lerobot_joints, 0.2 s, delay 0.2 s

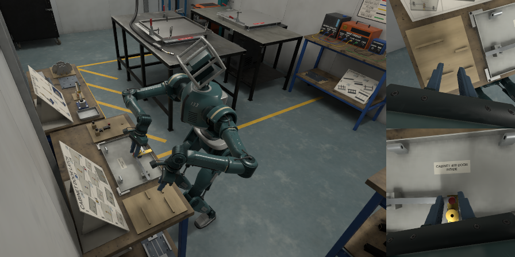R joints 83 19 -84 105 -118 90 77, 468 -4 51, 38 5 -92, 14 -99 0, 30. L joints 88 73 -73 106 -87 82 1, 480 337 138, 32 -21 -92, -53 -85 0, 30. Torso joints 338. Base. Camera 813 1013 1055, -46 -64 -62, -83 55 5
{"right_j1.pos": 83.0, "right_j2.pos": 19.0, "right_j3.pos": -84.3, "right_j4.pos": 105.4, "right_j5.pos": -117.5, "right_j6.pos": 90.2, "right_j7.pos": 77.0, "right_grip.pos": 27, "left_j1.pos": 87.7, "left_j2.pos": 73.3, "left_j3.pos": -73.0, "left_j4.pos": 105.6, "left_j5.pos": -86.6, "left_j6.pos": 81.7, "left_j7.pos": 0.7, "left_grip.pos": 27, "t1.pos": 338.1, "forward.pos": 0.0, "left.pos": 0.0, "turn_left.pos": 0.0}

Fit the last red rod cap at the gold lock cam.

{"right_j1.pos": 83.6, "right_j2.pos": 19.8, "right_j3.pos": -83.5, "right_j4.pos": 106.0, "right_j5.pos": -116.5, "right_j6.pos": 90.8, "right_j7.pos": 76.5, "right_grip.pos": 27, "left_j1.pos": 87.7, "left_j2.pos": 73.3, "left_j3.pos": -73.0, "left_j4.pos": 105.7, "left_j5.pos": -86.6, "left_j6.pos": 81.7, "left_j7.pos": 0.7, "left_grip.pos": 27, "t1.pos": 338.0, "forward.pos": -0.2, "left.pos": 0.0, "turn_left.pos": 0.0}
